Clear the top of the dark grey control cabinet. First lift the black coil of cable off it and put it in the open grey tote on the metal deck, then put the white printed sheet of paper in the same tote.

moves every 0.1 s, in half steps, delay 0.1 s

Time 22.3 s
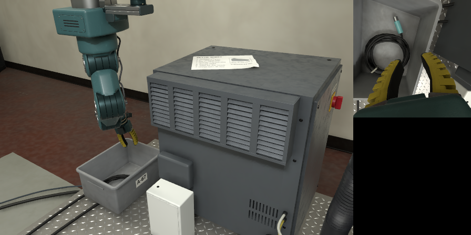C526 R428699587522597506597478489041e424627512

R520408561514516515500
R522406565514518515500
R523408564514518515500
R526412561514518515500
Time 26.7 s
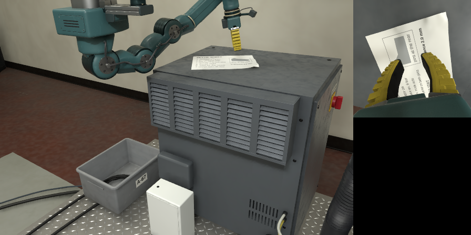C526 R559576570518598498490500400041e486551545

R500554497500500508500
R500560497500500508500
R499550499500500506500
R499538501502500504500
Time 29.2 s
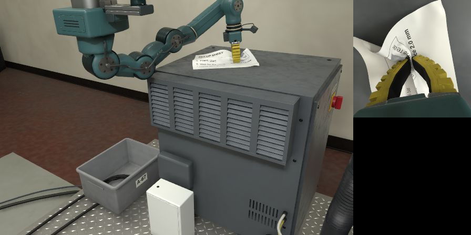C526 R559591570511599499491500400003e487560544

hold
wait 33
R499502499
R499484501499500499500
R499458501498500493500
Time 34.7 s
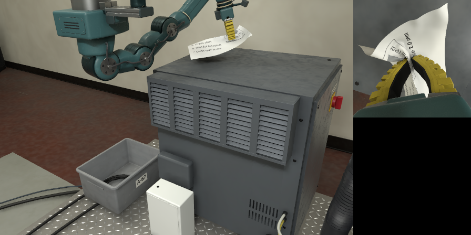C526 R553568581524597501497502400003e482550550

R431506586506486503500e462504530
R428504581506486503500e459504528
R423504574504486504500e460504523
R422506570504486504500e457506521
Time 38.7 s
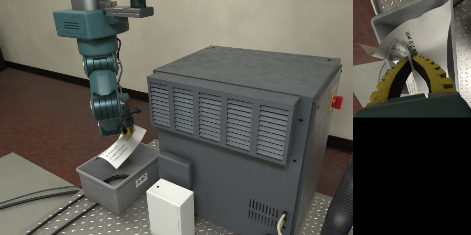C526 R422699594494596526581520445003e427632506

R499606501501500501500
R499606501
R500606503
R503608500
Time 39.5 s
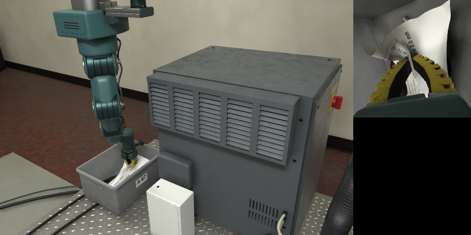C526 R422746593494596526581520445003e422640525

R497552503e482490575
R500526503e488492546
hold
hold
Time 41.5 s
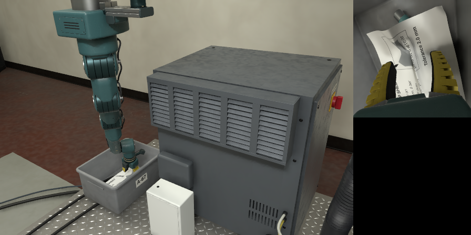C526 R421754594494596527581521445070e421639531

R496416496e518494417
R496400499
R499394501
R503396500
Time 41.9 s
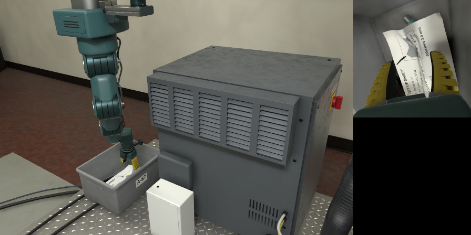C526 R421734593494596527581521445070e425636514

R504396493
R505398486
R506402478
R506414476
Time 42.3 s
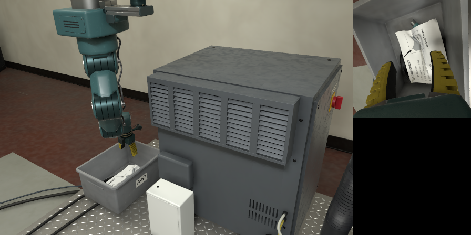C526 R422711591494596527581521445070e427631503

R506430478
R505452486
hold
R500496500
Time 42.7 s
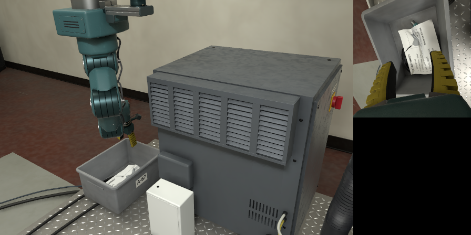C526 R423697587494596527581521445070e429628498

hold
hold
hold
hold
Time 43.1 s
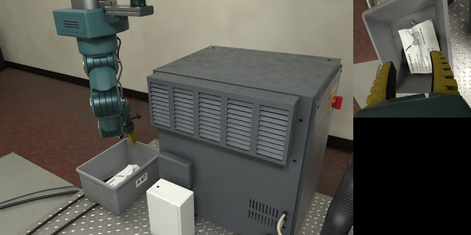C526 R423697587494596527581520445070e429628498

hold
hold
hold
hold
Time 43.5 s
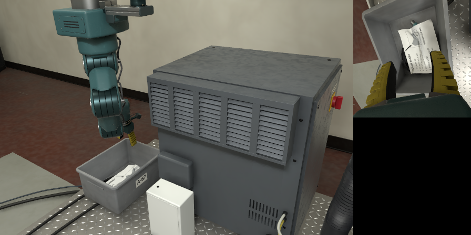C526 R423697587494596527581520445070e429628498

hold
hold
hold
hold
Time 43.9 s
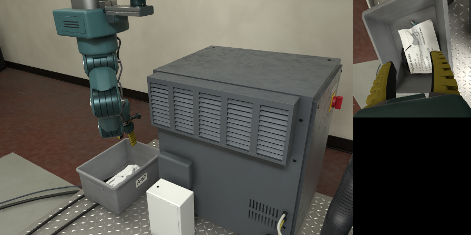C526 R423697587494596527581520445070e429628498

done
